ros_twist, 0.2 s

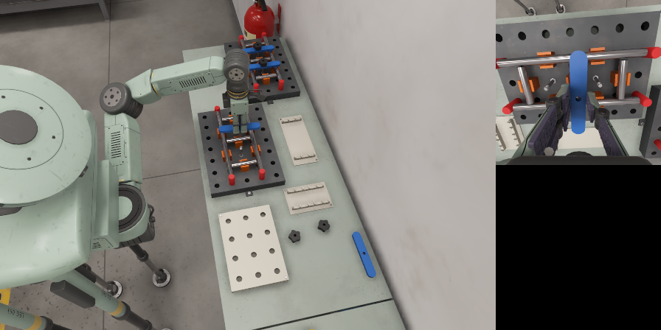R 583 295 125, 0 -1 -100, 8 100 -1, 24. Base. Camera 462 -431 1006, 11 54 -84, 98 -20 0

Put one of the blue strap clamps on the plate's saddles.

twist: {linear: {x: -0.029, y: 0.132, z: -0.018}, angular: {x: -0.04, y: 0.00, z: 0.25}}
gripper: {position: 0.000}
cmd_vel: {linear: {x: 0.000, y: 0.000}, angular: {z: 0.00}}
